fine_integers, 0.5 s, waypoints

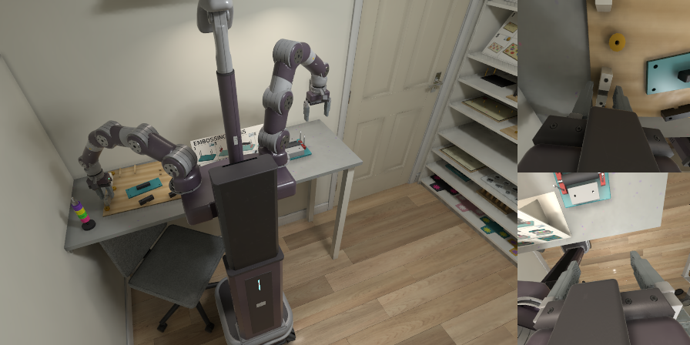R 231 -470 330, 0 0 -100, 0 -100 0, 94. L 401 572 45, 0 0 -100, -22 -98 0, 39. Base. Camera -913 186 1094, 73 -23 -65, -34 -94 -5
23082,-46979,32957,31409,5,-25,9400,40135,57166,4510,31172,-3490,5,3865,0,0,0

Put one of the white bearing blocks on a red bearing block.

23078,-46951,32969,31409,7,-25,9400,40227,57227,3893,31192,-3489,28,3964,8,48,1
